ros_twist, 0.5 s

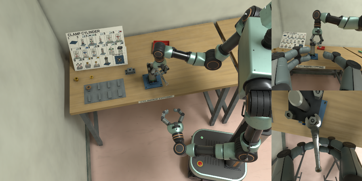R 531 -190 1022, -1 1 -100, -80 -60 0, 9, tips 0 -14 130, 12 11 131, -12 12 130. L 422 95 1080, 37 -92 11, -93 -37 0, 29, tips 0 24 129, 12 -23 131, -12 -23 131. Base. Camera 371 761 2317, 19 -52 -84, -97 -21 -9

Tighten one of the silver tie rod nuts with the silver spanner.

right_twist: {linear: {x: 0.002, y: 0.002, z: 0.000}, angular: {x: 0.00, y: 0.00, z: -0.04}}
right_gripper: {position: 0.000}
right_thumb: {thumb_x: 0.000, thumb_y: 0.000, thumb_z: 0.000}
right_index: {index_x: 0.000, index_y: -0.001, index_z: -0.004}
right_middle: {middle_x: 0.000, middle_y: 0.000, middle_z: 0.000}
left_twist: {linear: {x: 0.000, y: 0.000, z: 0.000}, angular: {x: 0.00, y: 0.00, z: 0.00}}
left_gripper: {position: 0.029}
left_thumb: {thumb_x: 0.000, thumb_y: 0.000, thumb_z: 0.000}
left_index: {index_x: 0.000, index_y: 0.000, index_z: 0.000}
left_middle: {middle_x: 0.000, middle_y: 0.000, middle_z: 0.000}
cmd_vel: {linear: {x: 0.000, y: 0.000}, angular: {z: 0.000}}
